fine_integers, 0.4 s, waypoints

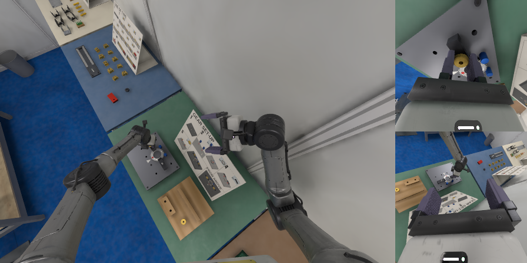R 391 -53 515, 22 85 -47, 85 6 52, 94. L 516 254 69, 0 0 -100, -13 -99 0, 28. Base. Camera 216 -4 990, 36 -3 -93, -8 -100 0
39114,-5311,51473,-13748,-20091,-13725,9400,51551,25417,6917,31336,-2110,5,2829,0,0,0

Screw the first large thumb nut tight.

39113,-5337,51477,-13748,-20093,-13724,9400,51542,25324,6917,31335,-2132,5,4329,11,1,1
